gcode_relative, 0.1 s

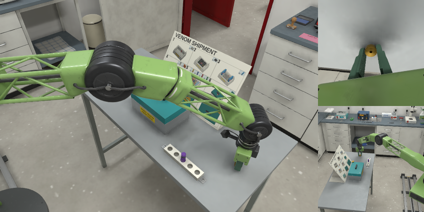R 1148 -194 4, 0 0 -100, 58 82 0, 28. Base. Camera 765 -669 818, 12 72 -68, 98 -17 -1

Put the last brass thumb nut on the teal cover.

G91 G1 X0.1 Y0.0 Z9.7 A0.0 B0.0 C0.5 S0.0
